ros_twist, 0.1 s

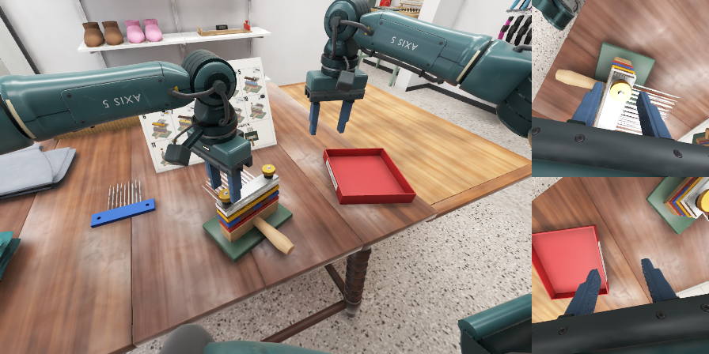R 538 -292 217, 0 0 -100, 14 99 0, 55. L 454 -41 169, 0 0 -100, 85 53 0, 46. Base. Camera 111 -23 488, 73 -21 -65, -28 -96 0

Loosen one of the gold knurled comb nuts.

right_twist: {linear: {x: 0.000, y: 0.000, z: 0.000}, angular: {x: 0.00, y: 0.00, z: 0.00}}
right_gripper: {position: 0.055}
left_twist: {linear: {x: 0.000, y: 0.003, z: -0.032}, angular: {x: 0.00, y: 0.00, z: 0.00}}
left_gripper: {position: 0.046}
cmd_vel: {linear: {x: 0.000, y: 0.000}, angular: {z: 0.00}}
